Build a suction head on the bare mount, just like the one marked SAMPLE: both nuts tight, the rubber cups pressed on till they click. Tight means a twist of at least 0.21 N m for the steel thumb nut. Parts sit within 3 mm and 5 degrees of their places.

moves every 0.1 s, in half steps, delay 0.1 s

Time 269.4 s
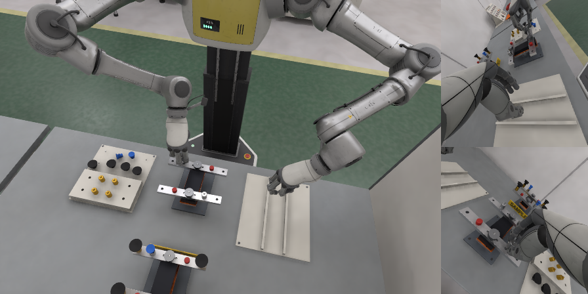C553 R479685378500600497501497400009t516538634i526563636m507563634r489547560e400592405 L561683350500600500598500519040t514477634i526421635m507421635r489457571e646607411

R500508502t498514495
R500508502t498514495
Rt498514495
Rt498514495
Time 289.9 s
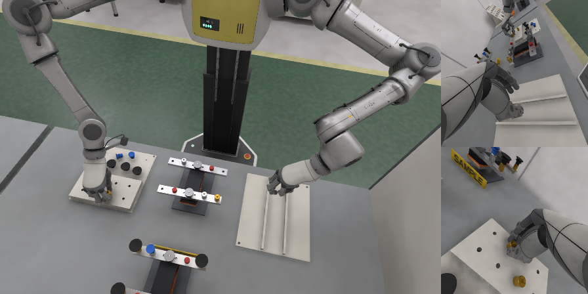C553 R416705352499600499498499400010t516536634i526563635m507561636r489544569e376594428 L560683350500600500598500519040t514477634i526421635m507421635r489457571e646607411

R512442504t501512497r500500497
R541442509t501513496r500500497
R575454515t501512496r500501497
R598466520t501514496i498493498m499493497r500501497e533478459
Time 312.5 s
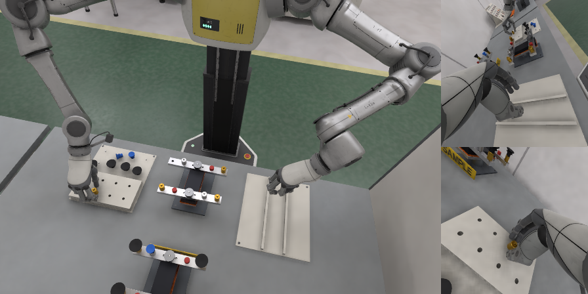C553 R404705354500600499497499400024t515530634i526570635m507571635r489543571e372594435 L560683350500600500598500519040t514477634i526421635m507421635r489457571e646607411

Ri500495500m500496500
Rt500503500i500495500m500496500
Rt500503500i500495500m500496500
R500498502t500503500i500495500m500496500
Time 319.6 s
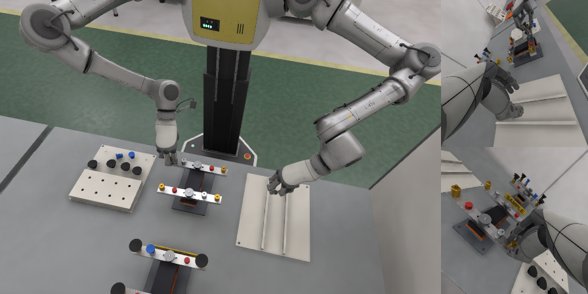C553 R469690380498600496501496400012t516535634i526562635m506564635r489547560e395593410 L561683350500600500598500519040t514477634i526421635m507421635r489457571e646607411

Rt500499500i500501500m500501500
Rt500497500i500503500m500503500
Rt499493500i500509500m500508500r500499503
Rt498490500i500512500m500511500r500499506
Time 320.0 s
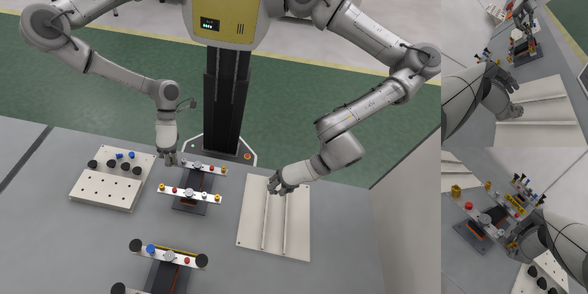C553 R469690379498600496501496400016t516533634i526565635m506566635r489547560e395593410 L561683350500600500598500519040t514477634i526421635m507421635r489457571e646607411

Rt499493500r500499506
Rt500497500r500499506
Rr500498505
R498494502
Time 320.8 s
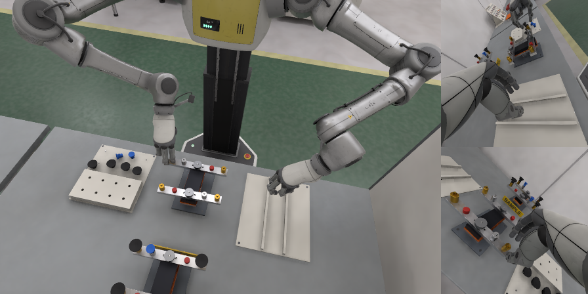C553 R467683380498600496504496400035t514525634i526576635m506576635r490543571e392588411 L561683350500600500598500518040t514477634i526421635m507421635r489457571e646607411

R407516535502464498500e404492602
R398528538502462498500e410502613
R398534538502462498500e420508616
R402534538502462498500e435504611
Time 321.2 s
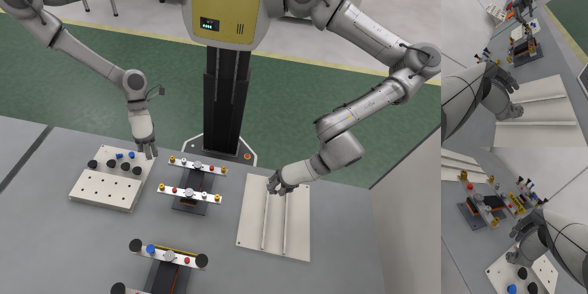C553 R445688388499600497533498406035t514525634i526576635m506576635r490543571e370585437 L560682350500600500598500518040t514477634i526421635m507421635r489457571e646606411

R404540541504464499500
R413542538504466499500
R438550528502476500500
R467554515
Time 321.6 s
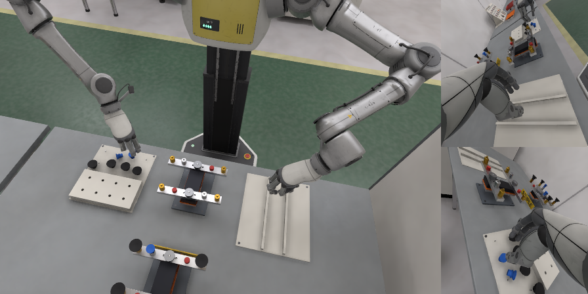C553 R427697395499600499554499416035t514525634i526576635m506576635r490543571e362588454 L560682350500600500598500519040t514477634i526421635m507421635r489457571e646607411

R489534506500498498500
hold
R501500504500500500500
hold
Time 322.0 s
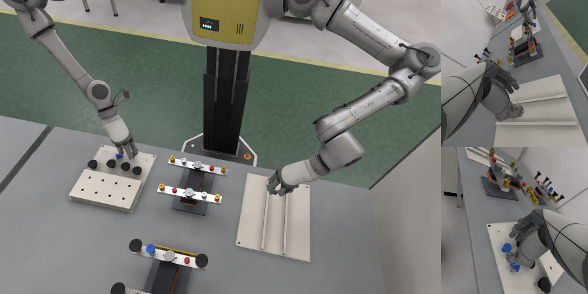C553 R426702396500600499555499417035t514525634i526576635m506576635r490543571e361592456 L560683350500600500598500518040t514477634i526421635m507421635r489457571e646607411

R500502502
R500516500
R500528498
R500528500
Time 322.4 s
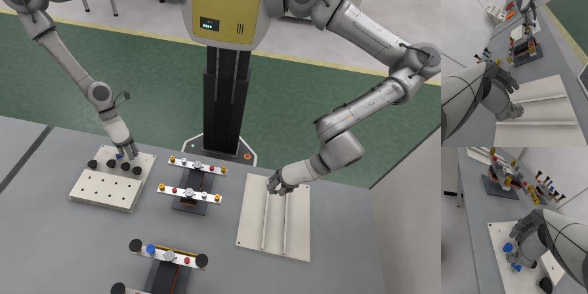C553 R426705396500600499555499417035t514525634i526576635m506576635r490543571e362594456 L560683350500600500598500519040t514477634i526421635m507421635r489457571e646607411

R502520502
R501512504
R502506502
R500502502
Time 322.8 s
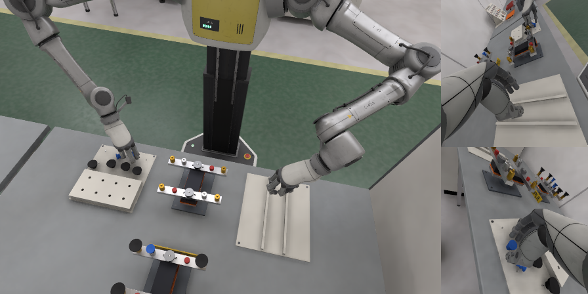C553 R426709396500600499555499417035t514525634i526576635m506576635r490543571e362599456 L560683350500600500598500519040t514477634i526421635m507421635r489457571e646607411

R500500502
R500500502
hold
hold
hold
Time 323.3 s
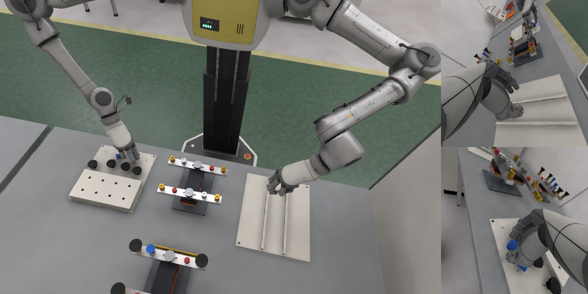C553 R426709396500600499555499417035t514525634i526576635m506576635r490543571e362599456 L560683350500600500598500519040t514477634i526421635m507421635r489457571e646607411

hold
hold
R502498500
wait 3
Rt500503500i499497500m500497500
Rt501504500i499495500m500496500
Ri500495500m500496500
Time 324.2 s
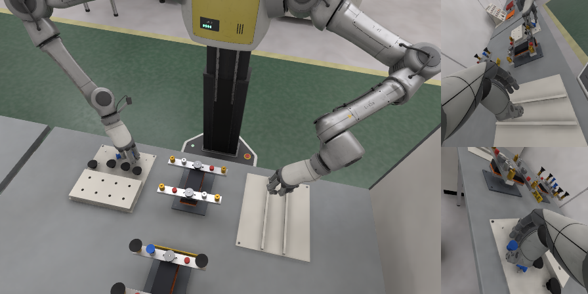C553 R426709396500600499555499417032t515526634i526574635m506575635r490543571e362599456 L560683350500600500598500519040t514477634i526421635m507421635r489457571e646607411

Rt501503500i500495500m500496500
Rt500503500i500495500m500496500
Rt500503500i500495500m500496500
Rt500503500i500495500m500496500
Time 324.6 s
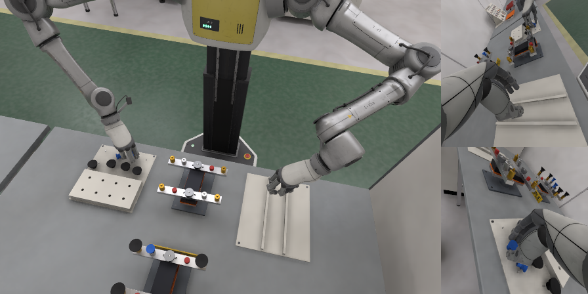C553 R426709395500600499555499417022t515530634i525567635m506569635r490543571e362599456 L560683350500600500598500519040t514477634i526421635m507421635r489457571e646607411

Rt500503500i500495500m500496500
Rt500501500i500497500m500496500
Rt500499500i500500499m500495500
Rt500505499i499497499m500499499
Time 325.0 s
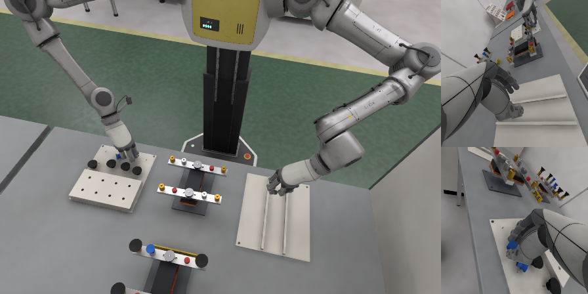C553 R426709395500600499555499417017t515531634i526564636m506565635r490543571e362599456 L560683350500600500598500519040t514477634i526421635m507421635r489457571e646607411

Rt501514497i499493498m500497498r500500498
Rt502517495i499492498m500496497r500500497
R502496502t501515495i499492497m500494497r500500497
R506478499t501515496i498490497m500493498r500500497
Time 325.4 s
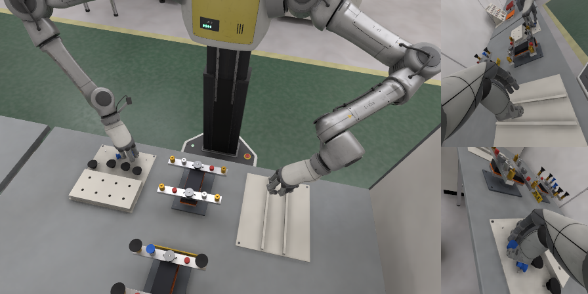C553 R426709396500600499555499417015t516534634i526563636m507565635r490543569e362599456 L560683350500600500598500519040t514477634i526421635m507421635r489457571e646607411

R515452492500504500500t501515496r500500497
R537444476500508500500t501515496m500493497r500500497e515448448
R564452456500514500500t501517495m499493497r500500497
R582462445502518500500t502520494i498489496m499492496r500501497
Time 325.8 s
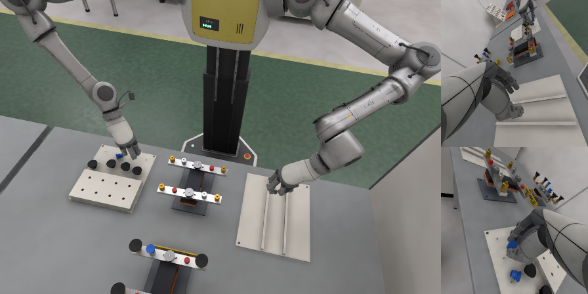C553 R432700391500600499551498414014t516533634i526563636m507564635r490543565e363592451 L560682350500600500598500519040t514477634i526421635m507421635r489457571e646607411

R587466444502520502500t502521493m499491496r500501497
R587466444500520502500t502521493i497488495e561488403
R587466444498520502500t502521493r500501498e564490409
R586466446498518500500t502520493m500493497e571494413
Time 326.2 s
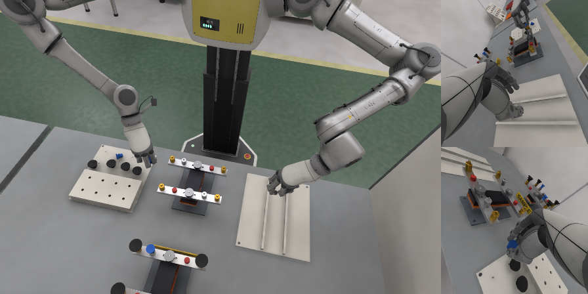C553 R451693378500600500538500407012t516534634i526563636m506562634r490544562e374588431 L560683350500600500598500518040t514477634i526421635m507421635r489457571e646607411

R588468446500518500500t502520494i497487495m500495498r499502499e577490416
R587466444500520502500t501520494i497486495e582486421
R585462441498520502500t501520494e585482427
R585458441498520500500t501519494e588480436 Le495502495
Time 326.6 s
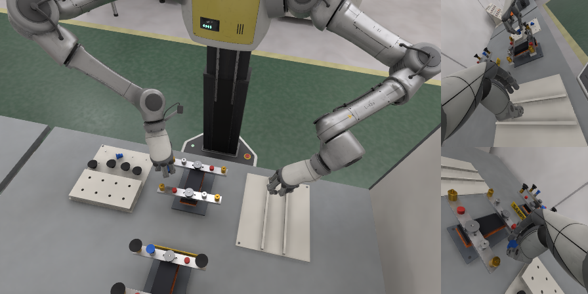C553 R469686365500600500524500403012t516535634i526564636m506562634r489547560e390586413 L561683350500600500598500519040t514477634i526421635m507421635r489457571e646607411

R585460441498520500500t501519493e589482442 Le495504495
R583462441498520500500t501519493e594484449
R583466443498520500500t501519493e597488453
R573480453498516502500t501519494e581498463
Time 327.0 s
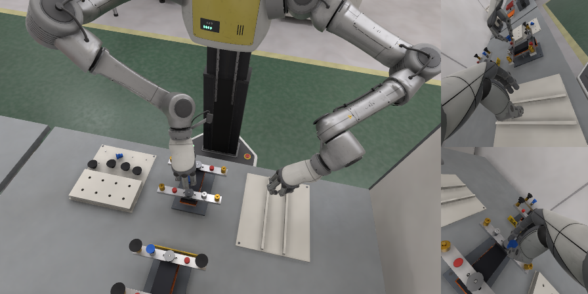C553 R488678352500600500508500400013t516535634i526564636m506563635r489547560e410581400 L561683350500600500598500519040t514477634i526421635m507421635r489457571e646607411

R550502468498510502500t501519494e561510474
R527520484500506500500t501519494m501493497
R509518495t501519494
R499514504t501519494
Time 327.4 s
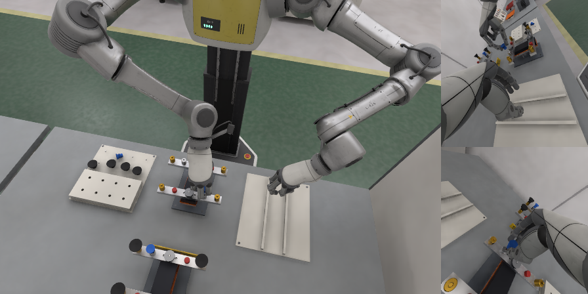C553 R499679345499600500501500400013t516534634i526563636m506564635r489547560e424582394 L561683350500600500598500519040t514477634i526421635m507421635r489457571e646607411

R495508503t501520494
R497504504498500500500t501520493
Rt500520493
Rt500520493
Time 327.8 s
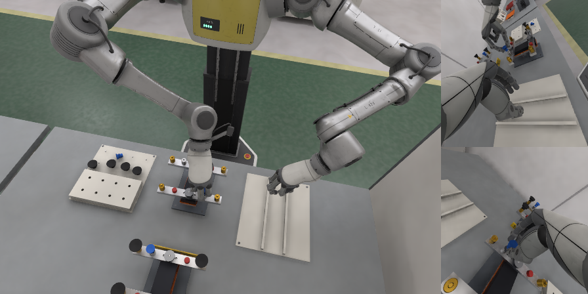C553 R498681345499600500501500400013t516534634i526563636m507564635r489547560e424584394 L561683350500600500598500518040t514477634i526421635m507421635r489457571e646607411

Rt500519493
Rt500519493
Rt500519493
Rt500519494
